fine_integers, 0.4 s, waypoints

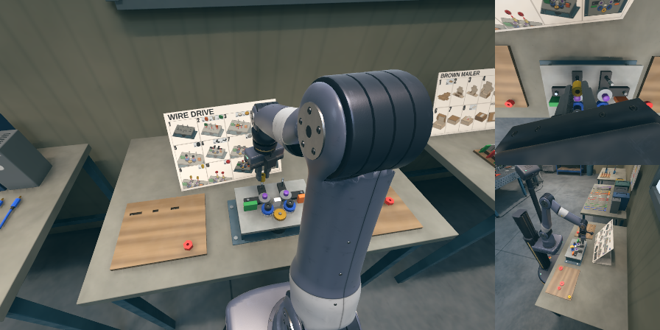R 464 13 154, -1 0 -100, 29 -96 0, 18. Base. Head -10 46. Camera 20 140 677, 69 -12 -72, -17 -99 0
46360,1341,15369,31061,4598,-86,1830,0,0,0,-1698,8015

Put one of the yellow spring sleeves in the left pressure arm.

46142,1415,14200,31059,4601,-83,0,-4,-6,-7,-1703,8016
